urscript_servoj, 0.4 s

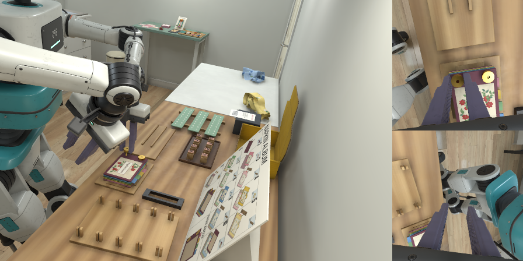R joints -15 112 8 106 -41 95 -38, 277 -356 214, -42 38 -82, -68 47 57, 34. L joints 85 -2 -96 87 86 -84 158, 378 -90 62, 0 0 -100, 93 -37 0, 22. Torso joints 355. Base. Camera 426 -960 620, 18 86 -47, 98 -12 14
servoj([-0.2653, 1.9618, 0.1378, 1.8442, -0.7201, 1.6549, -0.6701]) # right
rq_move(187) # right
servoj([1.4922, -0.0401, -1.6720, 1.5251, 1.4942, -1.4677, 2.7646]) # left
rq_move(212) # left
set_torso([0.355])
set_base([0.000, 0.000, 0.0000])

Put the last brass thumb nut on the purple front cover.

servoj([1.4842, -0.0518, -1.6765, 1.5141, 1.4869, -1.4624, 2.7662]) # left
rq_move(229) # left
